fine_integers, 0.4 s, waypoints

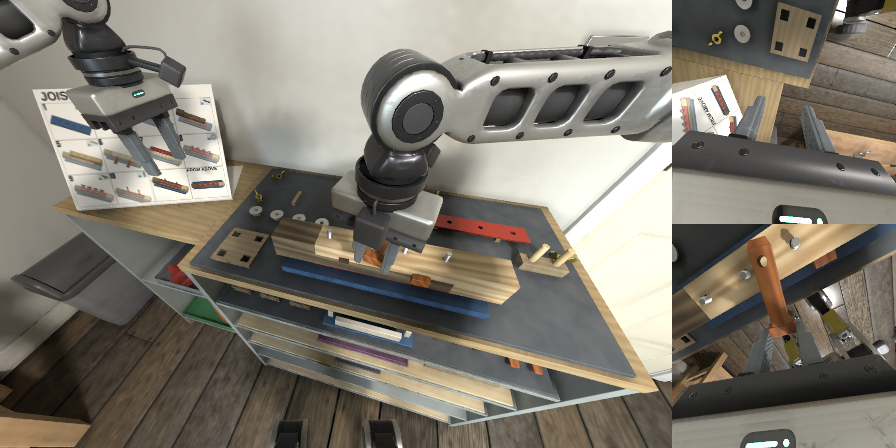R 316 -54 155, 1 0 -100, -49 -87 0, 31. L 482 302 220, 0 0 -100, -97 26 0, 48. Base. Head 0 45. Camera 121 0 420, 71 0 -71, 0 -100 0
31551,-5436,15486,-30397,7885,-147,3074,48185,30164,22011,-19098,24932,29,4777,0,0,0,-14,7858

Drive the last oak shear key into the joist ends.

27442,881,12638,-30953,4371,233,13,48179,30175,22018,-19061,24926,6,4777,-1,-1,-2,-11,7852
